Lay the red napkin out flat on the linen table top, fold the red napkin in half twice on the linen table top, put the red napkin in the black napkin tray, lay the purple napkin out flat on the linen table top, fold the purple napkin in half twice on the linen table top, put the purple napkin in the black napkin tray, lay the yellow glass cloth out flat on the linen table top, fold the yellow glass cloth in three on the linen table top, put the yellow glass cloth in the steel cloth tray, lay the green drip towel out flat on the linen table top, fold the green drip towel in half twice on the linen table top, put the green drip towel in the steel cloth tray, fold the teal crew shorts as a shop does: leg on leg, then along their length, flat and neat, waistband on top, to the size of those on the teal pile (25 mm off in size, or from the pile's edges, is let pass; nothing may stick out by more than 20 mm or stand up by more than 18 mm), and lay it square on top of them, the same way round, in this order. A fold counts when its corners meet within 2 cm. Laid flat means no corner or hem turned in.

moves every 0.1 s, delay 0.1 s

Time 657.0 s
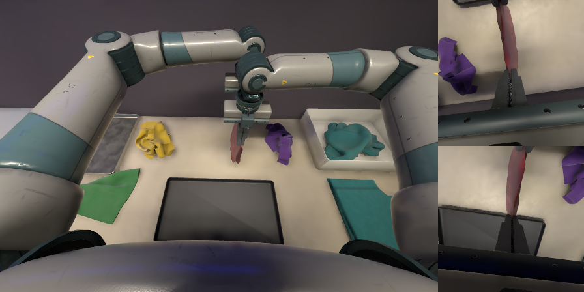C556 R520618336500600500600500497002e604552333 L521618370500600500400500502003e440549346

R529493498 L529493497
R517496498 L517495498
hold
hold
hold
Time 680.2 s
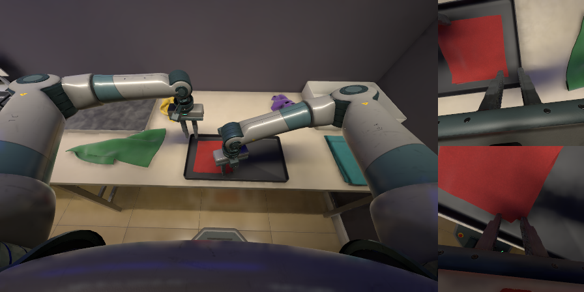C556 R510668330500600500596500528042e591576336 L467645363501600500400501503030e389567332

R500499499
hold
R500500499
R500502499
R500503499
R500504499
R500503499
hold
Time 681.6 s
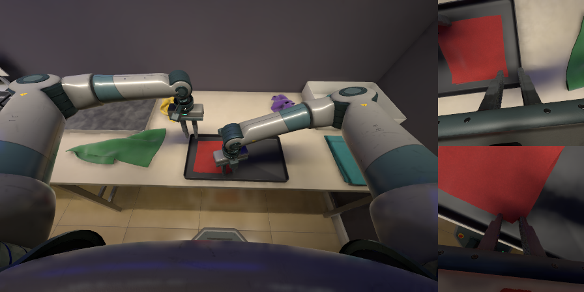C556 R510670330500600500596500528037e591577336 L467645364501600500400501503030e389567333

hold
hold
hold
R501502499500500499495
hold
hold
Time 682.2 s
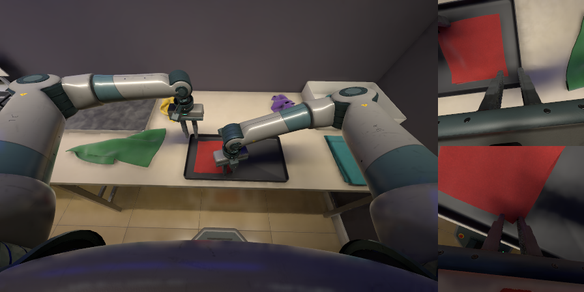C556 R510670330499600500596501528029e591577336 L467645364501600500400501503030e389567333

hold
R502502499500500500496
hold
hold
hold
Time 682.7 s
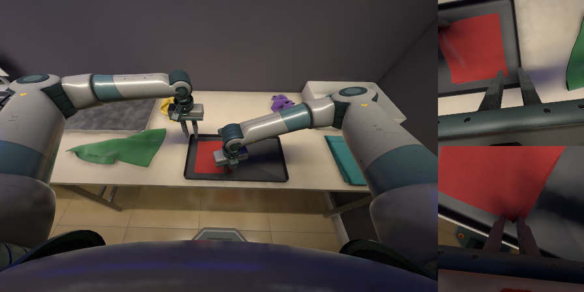C556 R510670330499600500596501528025e591577336 L468645364501600500400501503030e389567333

R501502499500500499500
hold
hold
R501499499
R501497499
R501492499
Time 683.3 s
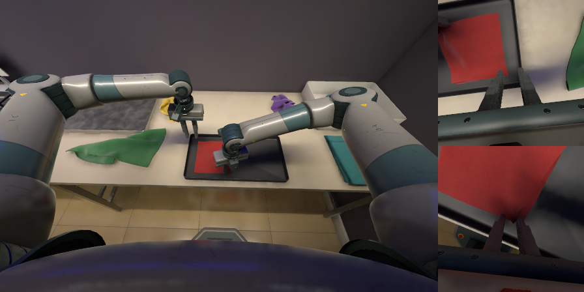C556 R510670330500600500596500528025e591577336 L467645364501600500400501503030e389567333

R501487499500501500515
R502481501500505500500
R503478504500510500522
R505474510500514500500
R507472514500515500506
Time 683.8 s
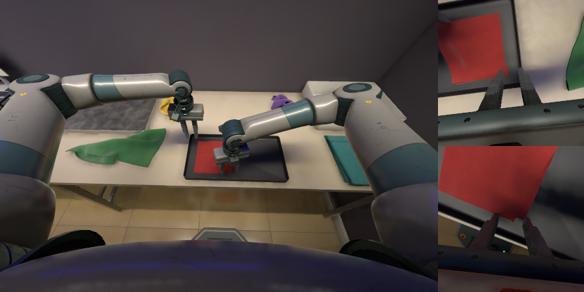C556 R510664330500600500597500524054e592574336 L467645363501600500400501503030e389567332

R508474515500513500500
R506479512500510500500
R504487507500506500500
R502493503
hold
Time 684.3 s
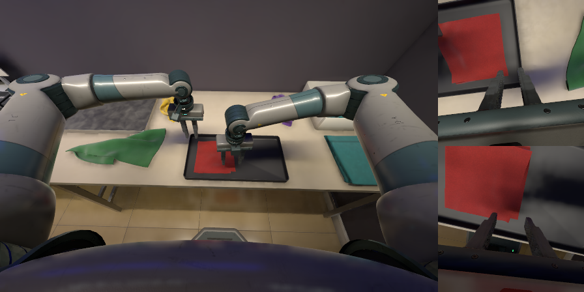C556 R512655336500600500600500507060e595568336 L467645363500600500400501503030e389567332

hold
hold
R505497498501499501500 L502501501500504500500
R510494498503498503500 L504503503500508500505
R517491498504496505500 L506507506500513500500
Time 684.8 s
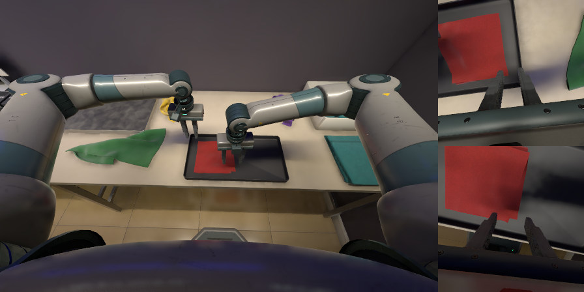C556 R513654336500600500600500507060e596568336 L468645364501600500400501505032e389567332

R522489498506494507500 L508509508501517500500
R526489497506493508500 L509512509501520500500
R526491496507493508500 L509513508501522500500
R525493495507493508500 L508514507500522500500
R524494495507492508504e542497473 L506514506500522500505
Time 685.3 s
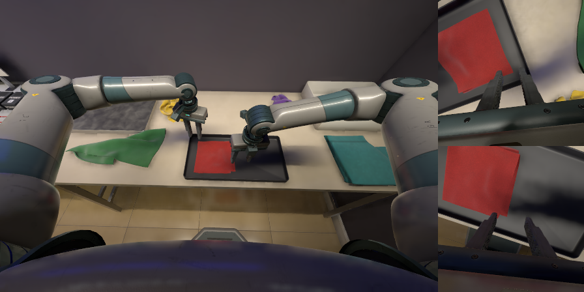C556 R522650336489599508598510516060e611566329 L471650367500600500405500530035e393568334

R523496495507492508500 L505515506500521500500
R521498495508491508503 L504516505501520500500
R520501495510489509500 L504517504501519500497
R519503494511487510504 L503518503501517500500
R517506493512486510500 L503519502500516500500
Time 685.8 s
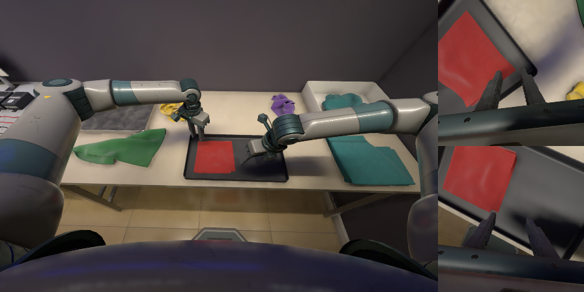C556 R531650334475595517594519530069e628566317 L473657370500600500418500557037e396571335

R516508492512486510500 L503520501500515500500
R512509492511487508500 L502518501500513500500e507506502
R510508494509490507500 L500514500500511500500
R505505496506494504500 L500508500
R502501498503497502505
